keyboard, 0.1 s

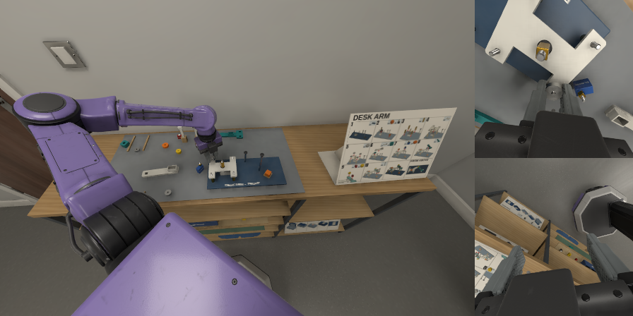R 468 313 22, 0 100 0, -64 0 -77, 94. L -110 533 426, -1 100 0, -86 0 -52, 24. Base. Head 34 52. Camera 615, 0 78 62, 100 0 0

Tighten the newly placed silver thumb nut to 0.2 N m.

L> x24
